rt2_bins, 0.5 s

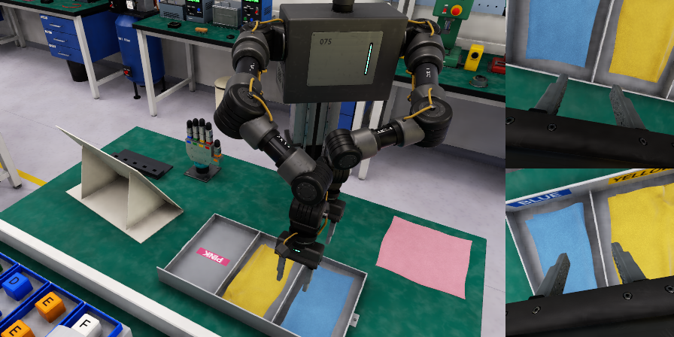R 639 -217 110, 21 -14 -97, -54 -84 0, 60. L 487 -120 111, 21 -14 -97, -54 -84 1, 60. Base. Camera 1254 -389 924, -80 8 -59, 9 100 1

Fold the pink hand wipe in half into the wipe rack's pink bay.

0 127 128 128 128 127 128 115 127 128 128 128 127 128 115 89 128 134
